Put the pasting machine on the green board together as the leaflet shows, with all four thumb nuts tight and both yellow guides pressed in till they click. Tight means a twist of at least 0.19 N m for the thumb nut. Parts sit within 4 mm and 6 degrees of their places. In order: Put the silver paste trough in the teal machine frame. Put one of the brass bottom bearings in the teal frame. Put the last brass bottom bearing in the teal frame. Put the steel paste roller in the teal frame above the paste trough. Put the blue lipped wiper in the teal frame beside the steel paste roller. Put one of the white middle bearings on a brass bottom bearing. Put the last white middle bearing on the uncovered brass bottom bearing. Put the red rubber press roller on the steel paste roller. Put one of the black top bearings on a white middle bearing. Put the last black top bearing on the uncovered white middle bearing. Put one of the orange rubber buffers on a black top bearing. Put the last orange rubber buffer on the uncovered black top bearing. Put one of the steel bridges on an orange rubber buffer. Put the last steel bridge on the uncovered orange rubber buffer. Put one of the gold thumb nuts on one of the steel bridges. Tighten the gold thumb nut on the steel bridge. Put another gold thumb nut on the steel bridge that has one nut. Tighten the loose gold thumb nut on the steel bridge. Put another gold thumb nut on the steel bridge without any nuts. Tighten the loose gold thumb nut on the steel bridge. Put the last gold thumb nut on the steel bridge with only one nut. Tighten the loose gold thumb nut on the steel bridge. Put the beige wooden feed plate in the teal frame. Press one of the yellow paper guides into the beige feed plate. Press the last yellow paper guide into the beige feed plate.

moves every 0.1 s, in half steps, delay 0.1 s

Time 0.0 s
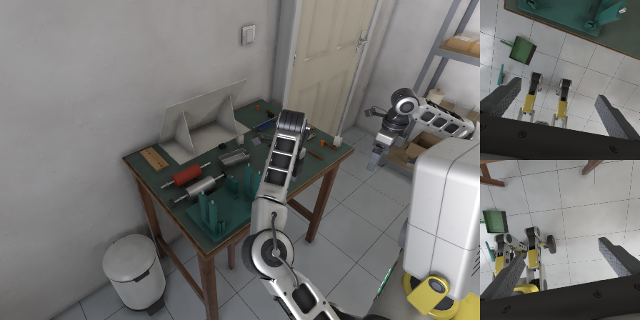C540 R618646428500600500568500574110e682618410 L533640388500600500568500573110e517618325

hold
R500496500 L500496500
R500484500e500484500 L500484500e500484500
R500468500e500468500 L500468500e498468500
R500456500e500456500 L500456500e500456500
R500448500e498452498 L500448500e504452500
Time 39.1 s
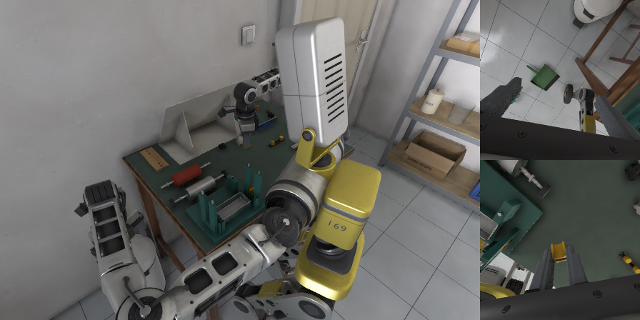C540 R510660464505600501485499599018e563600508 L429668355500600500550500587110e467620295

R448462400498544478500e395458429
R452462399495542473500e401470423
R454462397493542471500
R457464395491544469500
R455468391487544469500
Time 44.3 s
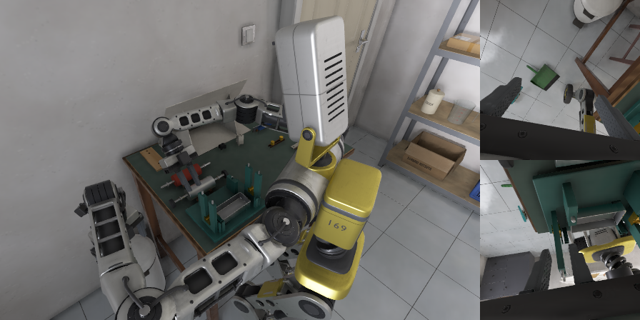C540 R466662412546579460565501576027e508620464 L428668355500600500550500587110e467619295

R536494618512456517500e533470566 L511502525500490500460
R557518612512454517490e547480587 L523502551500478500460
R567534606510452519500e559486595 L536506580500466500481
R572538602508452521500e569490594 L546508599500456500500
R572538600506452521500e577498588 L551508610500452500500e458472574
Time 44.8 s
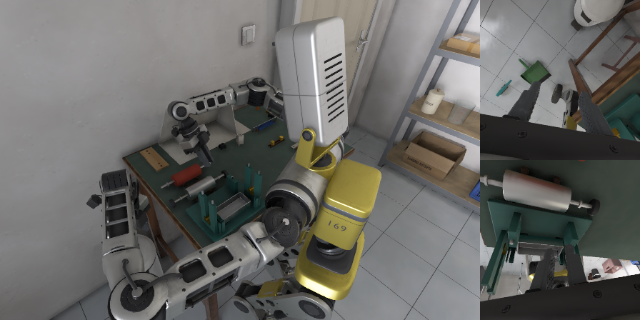C540 R479664442542590487529501596017e518612481 L434669368500600500532500595058e463617300

R570538598504454521500e584504583 L553508612502452500500e461470584
R568538598500454520500e592508578 L551508612502450500500
R568536598500454518500 L551508612500450500500
R568536596498452520500 L551508612500450500500
R569536594496452520500 L553508612502450500500
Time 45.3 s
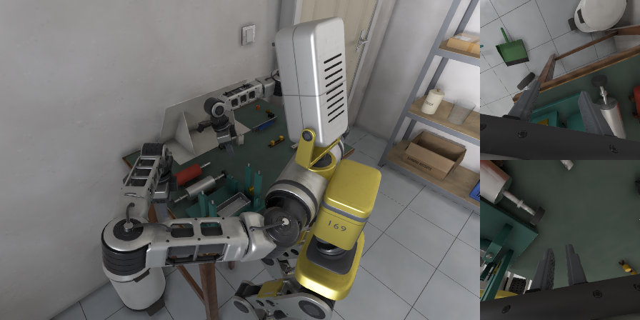C540 R497674469525597503485501599017e542613504 L448671399500600499487501599058e453610324

R569536594494454519500 L551510612502450500500e493488610
R569536594492456517500 L551512612502452498500e502490613
R566532595492458515500 L549518608502452500500e511496612
R562526599493462513500 L546522601502454500500e517504606
R556520604493470511500 L534524578502466500500
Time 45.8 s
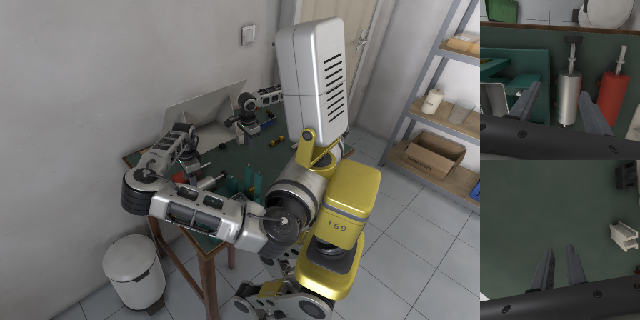C540 R514682493508600503449501586017e577621515 L460675426500600499448501585058e452608355

R551516610495478508500 L521526548502478500500
R543508613498484504500 L508516523
R538502617498490502500 L501506506500496500500
R534498618500496502500
R532496620
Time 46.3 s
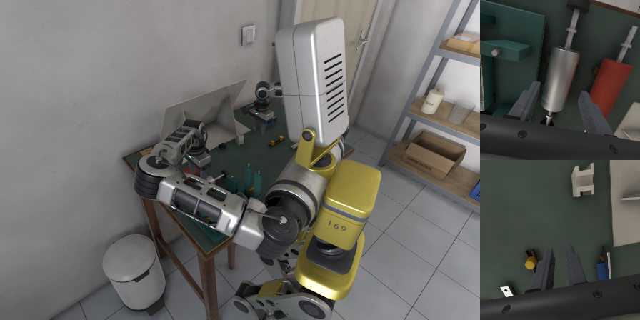C540 R527686523501600499434501575017e598626512 L466679438500600500433500574058e455610368

R530496620e486494503
R527496611e475490505
R519496588 L500500500
R514496562
R505496533
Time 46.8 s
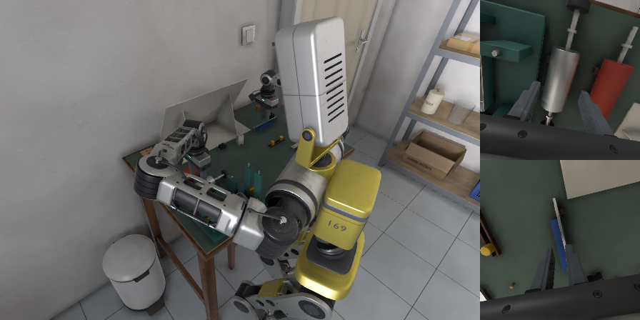C540 R535685554500600499433501575017e595625513 L466679438500600500433500574058e454610368

R501498510
R498500500
hold
L500504500
L502520500500502500500
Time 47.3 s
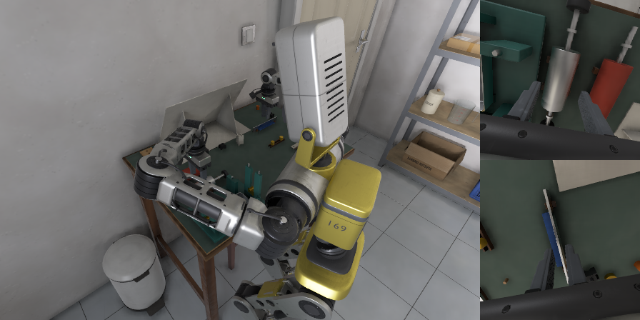C540 R536685557500600500433500575017e593625513 L466679438500600500433500574058e454610368

L504538498
L504548500
L502550500502500500500
L500548500
L500540500
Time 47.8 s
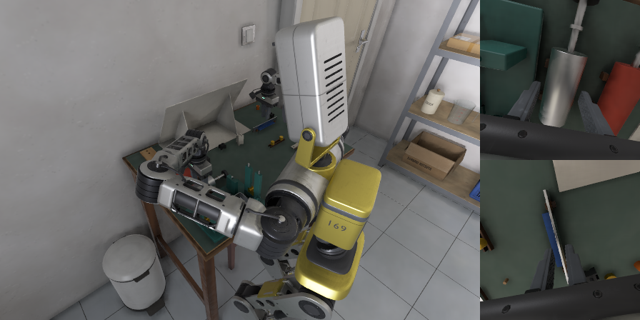C540 R535685557500600500433500575017e593625513 L467690438500600500434500575058e454615369

L500522502
L500508500
hold
hold
L500500500500500500460
L500500500500500500460
